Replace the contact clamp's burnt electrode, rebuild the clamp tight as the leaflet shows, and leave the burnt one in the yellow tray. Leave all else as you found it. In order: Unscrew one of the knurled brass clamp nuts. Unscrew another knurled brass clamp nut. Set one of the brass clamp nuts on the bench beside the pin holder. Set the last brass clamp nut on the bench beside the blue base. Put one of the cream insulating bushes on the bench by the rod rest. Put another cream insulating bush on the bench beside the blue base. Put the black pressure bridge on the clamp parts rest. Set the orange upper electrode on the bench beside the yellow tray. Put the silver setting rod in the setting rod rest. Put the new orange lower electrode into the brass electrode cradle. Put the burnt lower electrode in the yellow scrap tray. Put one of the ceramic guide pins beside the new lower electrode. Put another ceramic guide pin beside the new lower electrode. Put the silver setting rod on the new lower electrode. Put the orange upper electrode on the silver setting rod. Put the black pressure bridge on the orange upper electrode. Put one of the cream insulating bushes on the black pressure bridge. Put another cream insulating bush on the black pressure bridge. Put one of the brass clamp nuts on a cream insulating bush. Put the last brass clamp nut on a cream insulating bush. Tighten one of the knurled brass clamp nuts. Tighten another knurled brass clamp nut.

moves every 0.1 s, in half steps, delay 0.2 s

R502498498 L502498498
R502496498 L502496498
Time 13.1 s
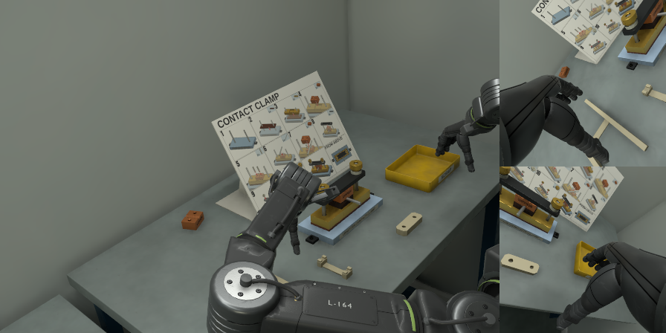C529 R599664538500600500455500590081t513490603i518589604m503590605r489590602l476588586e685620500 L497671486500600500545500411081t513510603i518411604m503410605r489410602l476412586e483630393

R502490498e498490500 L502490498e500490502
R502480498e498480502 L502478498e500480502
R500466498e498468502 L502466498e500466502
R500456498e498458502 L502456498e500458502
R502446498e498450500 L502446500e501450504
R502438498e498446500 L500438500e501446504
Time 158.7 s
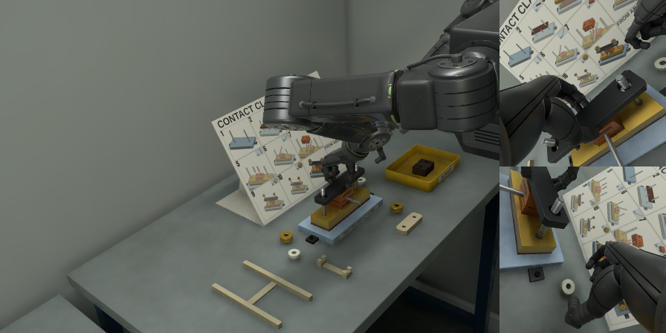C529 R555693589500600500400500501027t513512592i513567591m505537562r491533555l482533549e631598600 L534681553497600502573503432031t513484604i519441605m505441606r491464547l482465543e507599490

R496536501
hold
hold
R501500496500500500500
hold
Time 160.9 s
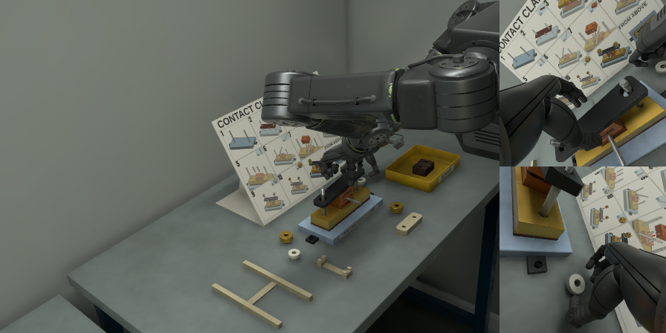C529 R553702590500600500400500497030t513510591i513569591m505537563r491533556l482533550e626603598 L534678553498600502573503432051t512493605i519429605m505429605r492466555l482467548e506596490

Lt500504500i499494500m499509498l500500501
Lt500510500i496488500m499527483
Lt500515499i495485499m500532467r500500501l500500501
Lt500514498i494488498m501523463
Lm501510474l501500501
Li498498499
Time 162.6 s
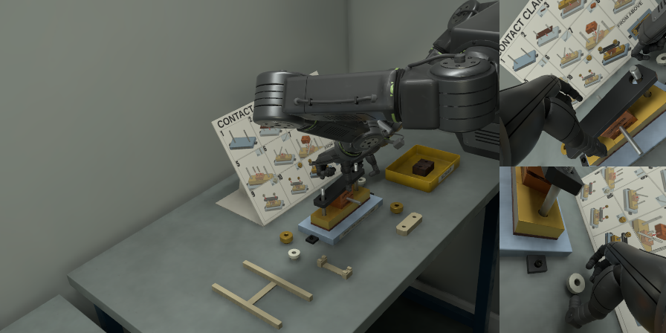C529 R553702591500600500400500497030t513510591i513569591m505537563r491533556l482533550e626603598 L527677546498600502561503421044t513501603i513426600m505464562r492466556l482467550e498592475

L419518398498558498500t500496494i500502497e478508331
L420530402498556500500t500498500i501503500r500500499e494508359
L427548411498550500500t500500499i500501499r500500499e502506401
L437564424500544498500t500498500i500503500e505512439
R502500500 L454580444500532498500t500493498i500506498m500500498r500500498l500500499
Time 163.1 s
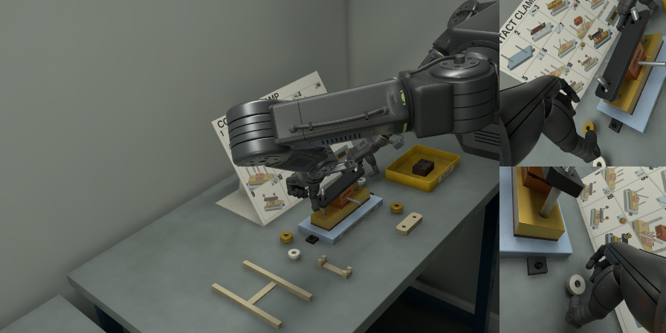C529 R553702590500600500400500497030t513510591i513569591m505537563r491533556l482533550e626603598 L510681524499600500523500403031t513491592i513431592m505464562r492466555l482467550e493593442

L471588464500522500500t500500499i500499500m501500500r500500501l500500501
L487582480m500500501r500500501
L497568490m500500501l500500501
L501542496
hold
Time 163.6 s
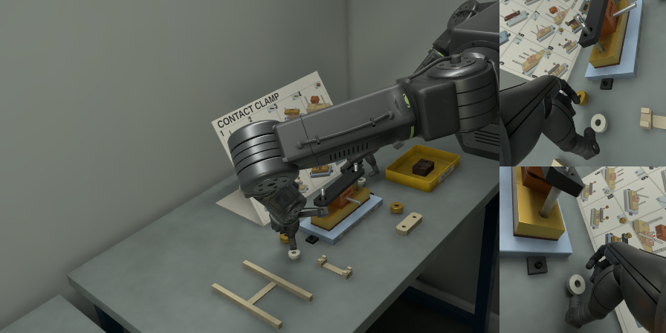C529 R553702590500600500400500497030t513510591i513569591m505537563r491533556l482533550e626603598 L501698515500600500503500400029t513489591i513432591m505464562r492466556l482467550e495602440

hold
hold
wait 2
L502498502
hold
L502498502
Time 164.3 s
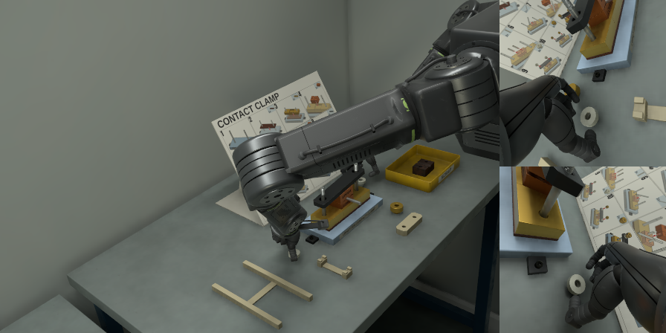C529 R553702590500600500400500497030t513510591i513569591m505537563r491533556l482533550e626603598 L501702514500600500503500400031t513490591i513431591m505463562r492466556l482467550e495604440

hold
hold
R504510497t500505500i500495501 L502510500t500496500i500505500
R504518497 L502520500
R502520498 L502522500
R502514500t501503500i501495500 L500516500t501496500i501505500
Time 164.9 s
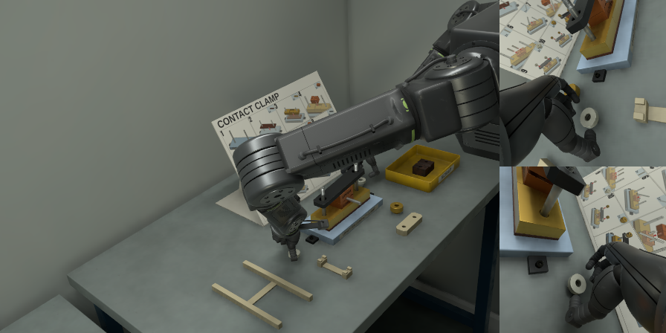C529 R553703590500600500400500497025t513513591i513565592m505537563r491533556l482533550e626604597 L501703515500600500503500400026t513488591i513434592m505463562r492466556l482467550e495605440

Rt501502500i501495500 Li501505500
Ri501495500 L502502498500500500500t501497500i501505500
Rt500502500i501495500 Li500505500
Rt500503500i501495500 Lt500498499i500505500
Rt500504500i500495500 Lt500497499i500505500
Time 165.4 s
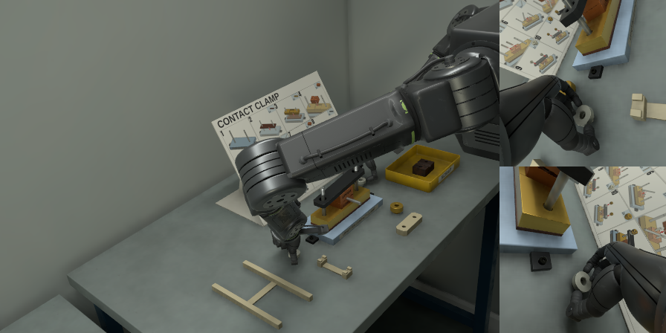C529 R553705590500600500400500497018t514517591i514559592m505537563r491533556l482533550e626606597 L501705515500600500503500400019t514483591i514441592m505463562r492466556l482467550e496607441

Rt500504500i500495500 Lt500496500i501505500
Rt500501499i500498499 Lt500498500i500501500
Rt500505498i501494497m500500498r500500498l500500498 Lt500497499i501504498m500500499r500500499l500500499
Rt501509497i502491495m500500497l501500498 Lt500493497i501507496m500500497r500500497l500500498
R502496498t501510497i502490495r500500497 L502494500t501491497i502510495l501500498
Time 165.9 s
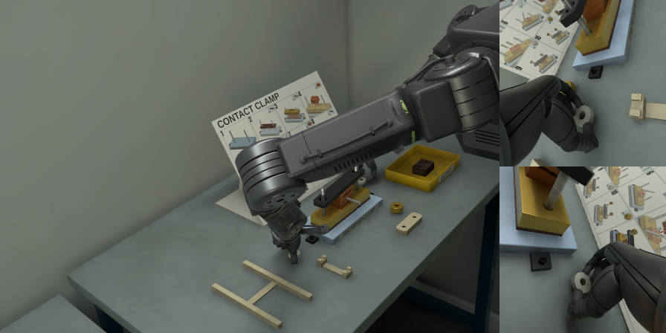C529 R553705590500600500400500497014t514519591i515555592m505537562r491533555l482533550e626606597 L501705515500600500503500400014t514481591i514445592m505464562r492466556l482467550e496607441

R502476498t501511497i502488495m500500497l501501498 L502474502m500500497l501500498
R501452496m500500497r500500498l501500498 L505448503t501491497i502512495m500500497r500500498l501499498
R498420486t500510496r500500498 L514420514r500500498
R496398472i502488494m500500497r500500498l500500498 L528398528m500500497r500500498l500500498
R492386457e500416512 L541390545
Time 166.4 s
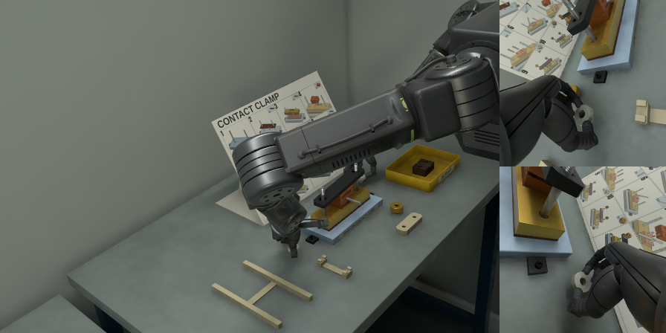C529 R553698590500600500400500497013t514520591i514555592m505537557r492533552l483533547e627601599 L502698516500600500503500400012t515479590i514445592m505463557r492466552l483466547e495602440

R488388443m500500498r500500498l500500498e499422508 L551394557m500500497r500500498l500500498
R484396430m500500498r500500498l500500498e499442504 L558402569
R483406420 L565414576e496466557
R482426416 L568430577m500499499r500499498l500499498e499476565
R483450420m500501499r500501499l500501499 L565448574
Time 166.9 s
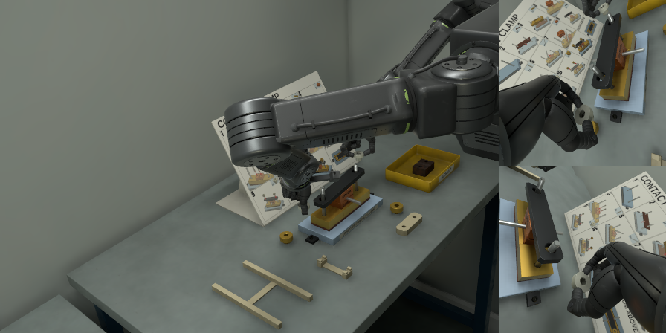C529 R549673576500600501400500497013t514520591i514555592m505537554r492533549l482533544e629586601 L514674531500600500503500400012t515479590i514445592m505463554r492466549l482466545e492589447

R485484439 L550478555
R490510461 L532502538
R497516480 L517512518t499492497m500500499r500499499
Rm500500499r500501499l500501499
hold
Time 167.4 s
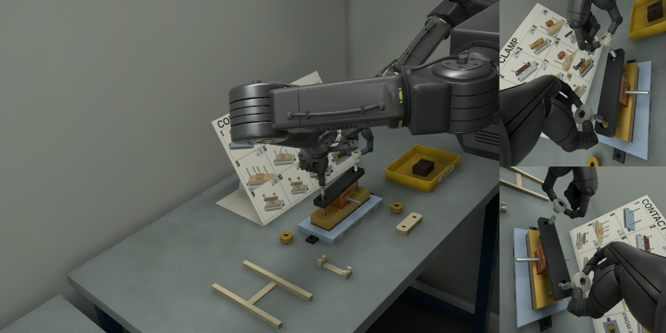C529 R546671566500600500400500497013t514520591i514555592m505538553r492534548l482534543e624587600 L522671540500600499503499400013t515479590i514445592m505462553r492465548l482465543e493589459

hold
hold
Rr500501499
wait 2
L500500498
hold
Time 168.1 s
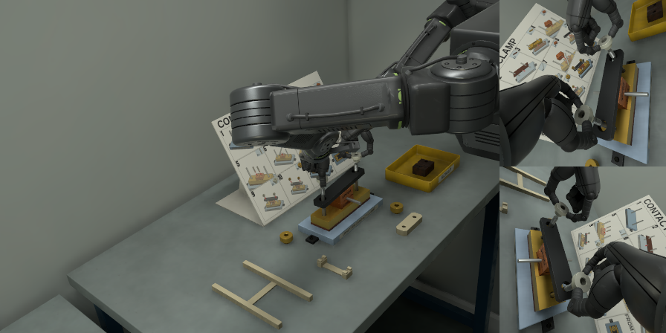C529 R546671566500600500400500497013t514520591i514555592m505538552r492536547l482535542e624588600 L522672540500600500503500400013t514478590i514444592m505463552r492465547l482465543e493590459

hold
L502500498
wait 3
R500502500 L502500498
R498504500 L504504497
R500508500 L504506497
R500510500 L502510498
R502512500 L502510498
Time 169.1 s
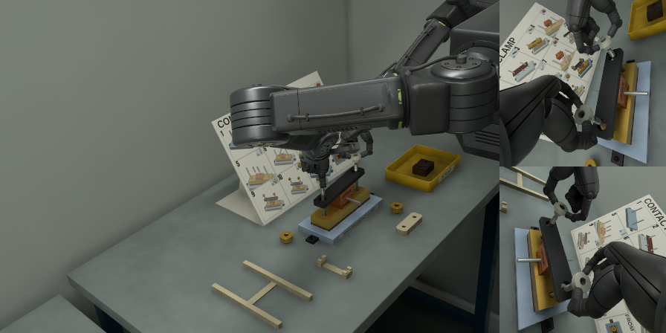C529 R546672566500600500400500497013t514520591i514555592m505538552r492536547l482535542e624588600 L522673540500600500503500400013t514478590i514444592m505463552r492465547l482465543e493591459

R502516498t499510496 L502514498
R502524498 L502524498
R502534498 L502536498
R502542500 L502542498
R502542500 L502542498
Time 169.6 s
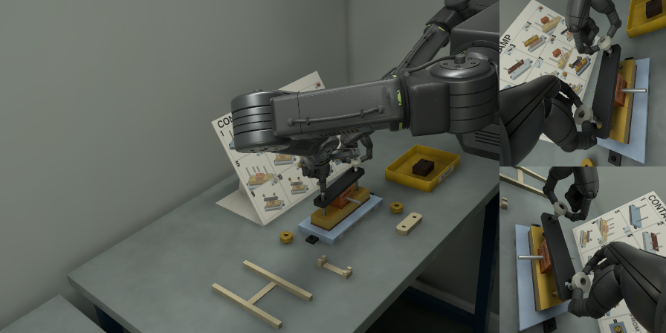C529 R546677566500600500400500497013t514521591i514555592m505538552r492536547l482535542e624592599 L522677540500600500503500400012t514478591i514445592m505463552r492465547l482465543e494594459

R502530500 L502528498
hold
hold
L502502498
hold
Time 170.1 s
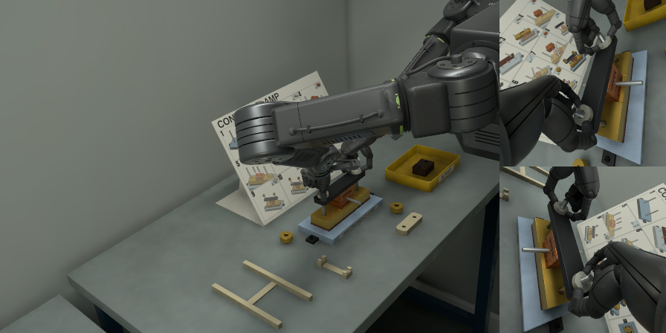C529 R546682566500600500400500497013t514521591i514555592m505538552r492536547l482535542e623597599 L522682540500600500503500400012t514478591i514445592m505462552r492465547l482465543e495598460

hold
Rt499505498i501493497 Lt500496499i501506498
Rt500501500i500499500 Lt500499500i500501500
Rt500499500i500501500 Lt500501500i500499500
R500498500t500498500i500502500 L502498498t500502499i500499500
R500478500t500497499i500502500 L502482498t500503500i500498500
R502456498t499497499i499503500e499462504 L502464498t499503500i499497500
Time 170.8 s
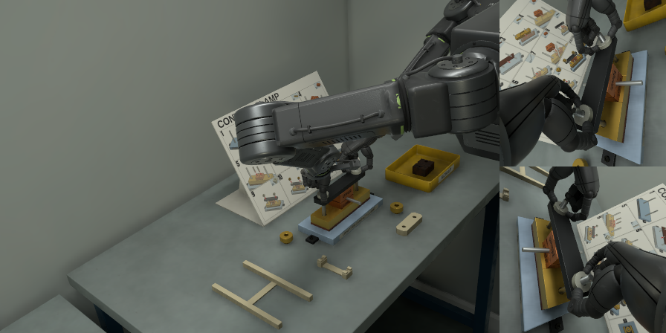C529 R546682566500600500400500497015t514519591i514557592m505538552r492536547l482535542e623597599 L522682540500600500503500400015t514480591i514443592m505462552r492465547l482465543e495598460

R505438495t499491500i499509500m500499504r500500502l501498502e505446507 L500448498t499508500i499490499m500501504r500500502l500500502
R513432492t498488503i498513501m500499505r500499503l501498505 L497446496t499512502i499487501m500500505r500501503l500501503
R534442481t499492502i499511501m500500505r500498506l500499503 L482462490t500509501m500500506r500503504l501502503
R557462472m500500505l499501504 L462486485m500500505r500501505l500501504e497470490
R577496461500500498500m500500505l500500504 L436518479498500500500m500500504
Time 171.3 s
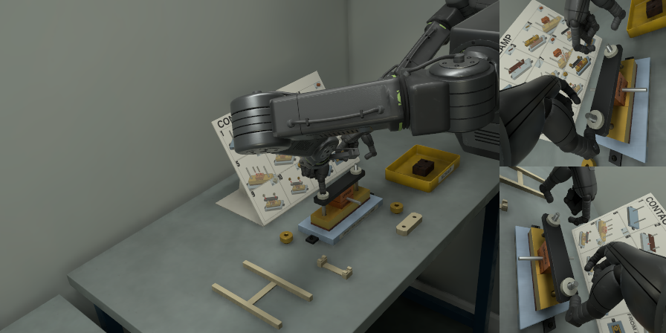C529 R548671565500600501400500497032t512508593i513569593m505537557r492535550l482533546e626588600 L521674540500600500503500400032t513492592i513430593m505463557r492466550l482466546e493592458

R589530455r500500502 L422542475m500500503l500500503
R587570455r500500503 L415566472498500500500m500500502r500500502
R575596461500500498500m500500501r500500502e533576493 L417580471
R557616472 L432592475l500500501
R538622481 L447596481r500500501
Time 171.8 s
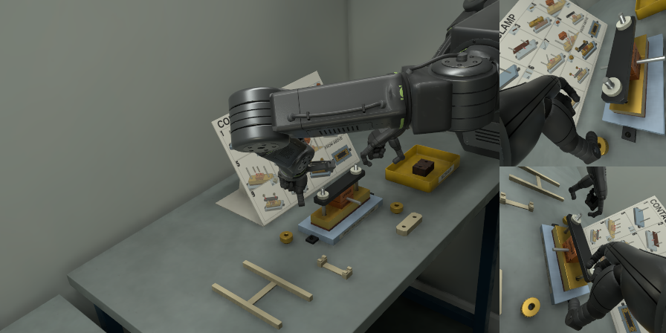C529 R565679557501600501400501497034t512508593i513571593m505537562r492534555l482533550e637597600 L505683535500600499503499400034t513492592i513429593m505463562r492466555l482467549e493591456

R523610489 L468588486
R513588494 L485570492
R505554495500500500500 L497542496
L502520498
hold
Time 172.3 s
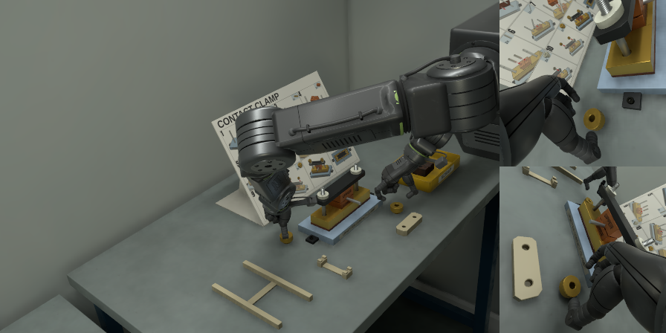C529 R570701554502600500400502497034t512508593i513571593m505537562r492534555l482533550e638613596 L498701532500600499503499400034t513492592i513429593m505463562r492466555l482467550e495602458

L502500498498500500500
L502498500
hold
hold
hold
